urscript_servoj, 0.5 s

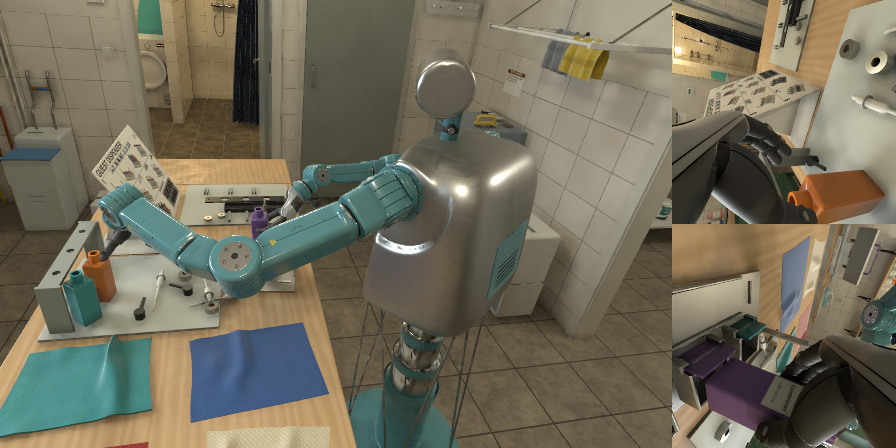R joints 67 4 -78 81 83 -35 -98, 458 209 123, 59 60 -54, -74 67 -6, 41, tips 15 19 124, 21 74 125, 4 75 125. L joints 45 64 -20 69 81 -57 -70, 566 579 161, 38 38 -84, -72 70 -1, 61, tips 15 -9 125, 24 -86 126, 7 -85 125. Torso joints 357. Base. Camera -350 876 740, 55 -68 -49, -75 -66 8
servoj([1.1634, 0.0640, -1.3578, 1.4207, 1.4499, -0.6185, -1.7036]) # right
rq_move(147) # right
set_thumb([0.015, 0.019, 0.124]) # right
set_index([0.021, 0.074, 0.125]) # right
set_middle([0.004, 0.075, 0.125]) # right
servoj([0.7802, 1.1244, -0.3551, 1.1999, 1.4107, -0.9983, -1.2196]) # left
rq_move(92) # left
set_thumb([0.015, -0.009, 0.125]) # left
set_index([0.024, -0.086, 0.126]) # left
set_middle([0.007, -0.085, 0.125]) # left
set_torso([0.357])
set_base([0.000, 0.000, 0.0000])

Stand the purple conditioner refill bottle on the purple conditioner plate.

servoj([1.0930, 0.0887, -1.3048, 1.4099, 1.5658, -0.5906, -1.8813]) # right
rq_move(186) # right
set_thumb([0.016, 0.037, 0.120]) # right
set_index([0.020, 0.061, 0.123]) # right
set_middle([0.004, 0.068, 0.123]) # right
servoj([0.7799, 1.1247, -0.3552, 1.2010, 1.4103, -0.9980, -1.2186]) # left
rq_move(91) # left
set_base([0.000, 0.000, -0.0002])
